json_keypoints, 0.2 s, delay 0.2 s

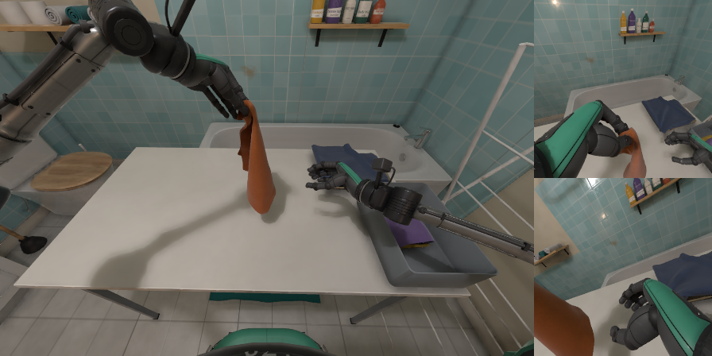R 489 -129 198, 25 87 -43, 96 -26 2, 41, tips 15 19 124, 21 75 125, 4 75 125, -12 76 122, -27 77 110. L 501 49 398, -1 -57 -82, -100 1 1, 0, tips 15 -40 125, 22 -53 127, 8 -52 125, -12 -47 122, -28 -49 110. Base. Head 0 41. Camera 110 0 573, 71 0 -70, 0 -100 0
{"right": {"points": [459.5, -233.4, 250.1, 459.5, -121.4, 197.3, 518.6, -137.5, 198.7], "thumb": [15.1, 18.8, 124.1], "index": [20.7, 75.4, 125.3], "middle": [4.2, 74.7, 125.1], "ring": [-12.3, 76.0, 121.7], "little": [-27.3, 77.5, 109.5]}, "left": {"points": [503.1, 117.9, 496.7, 491.5, 49.5, 398.3, 511.5, 49.3, 398.1], "thumb": [15.4, -40.1, 124.7], "index": [21.7, -53.2, 126.5], "middle": [8.4, -51.6, 125.2], "ring": [-12.3, -47.4, 122.0], "little": [-27.9, -48.6, 109.5]}, "base": [0.0, 0.0, 0.000], "head": [-0.001, 0.721]}

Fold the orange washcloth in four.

{"right": {"points": [471.5, -235.5, 253.2, 462.3, -124.3, 199.6, 522.8, -135.6, 201.0], "thumb": [15.4, 18.3, 124.0], "index": [20.7, 75.5, 125.3], "middle": [4.2, 74.8, 125.1], "ring": [-12.3, 76.1, 121.7]}, "left": {"points": [512.5, 114.5, 498.4, 490.5, 51.6, 398.1, 510.2, 48.0, 398.1], "thumb": [21.5, -84.5, 97.6], "index": [18.1, -24.6, 112.0], "middle": [4.8, -38.7, 118.0], "ring": [-12.3, -47.3, 122.0], "little": [-27.8, -48.6, 109.5]}, "base": [0.0, 0.1, 0.000]}
